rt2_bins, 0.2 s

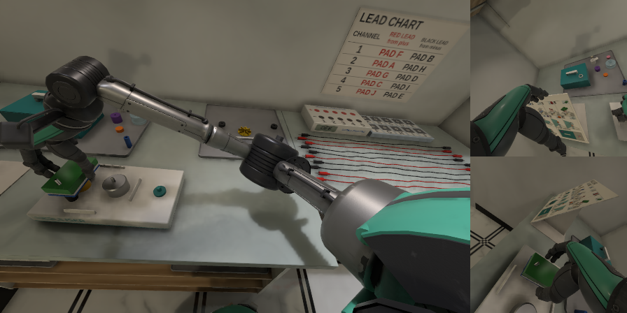R 539 106 906, 0 1 -100, 52 85 1, 61, tips 15 8 124, 24 84 125, 6 84 125, -10 42 59, -22 40 54. L 590 287 1179, -1 0 -100, -100 -1 1, 96, tips 15 12 123, 21 -106 124, 4 -106 125, -13 -107 122, -28 -104 102. Base. Head -31 33. Camera 170 -45 1221, 59 -43 -69, -50 -86 11

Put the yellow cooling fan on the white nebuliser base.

0 128 127 132 128 128 128 94 128 128 128 128 128 128 128 128 128 128 128 127 127 128 127 128 128 128 128 128 128 0 128 128 128 128 128 128 128 128 128 128 128 128 128 128 128 128 128 128 128 128
